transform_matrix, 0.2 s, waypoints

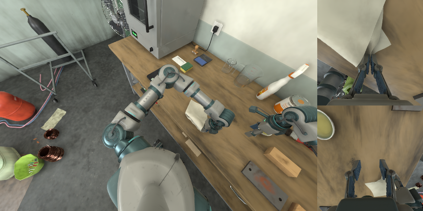R 514 -235 1025, 0 1 -100, -99 12 0, 48. L 407 -67 917, 0 0 -100, 51 -86 0, 3. Base. Camera 82 40 1589, 34 31 -89, 66 -75 0
right matrix: -0.118 -0.993 0.002 0.514 -0.993 0.118 0.012 -0.235 -0.012 -0.001 -1.000 1.025; gripper: 0.048
left matrix: 0.858 0.514 -0.001 0.407 0.514 -0.858 0.000 -0.067 -0.001 0.000 -1.000 0.917; gripper: 0.003
base: 0.000 0.000 0.000

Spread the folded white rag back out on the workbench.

right matrix: -0.127 -0.992 0.000 0.513 -0.992 0.127 0.001 -0.233 -0.001 0.000 -1.000 1.025
left matrix: 0.871 0.491 -0.002 0.413 0.491 -0.871 0.001 -0.063 -0.001 -0.002 -1.000 0.933; gripper: 0.005
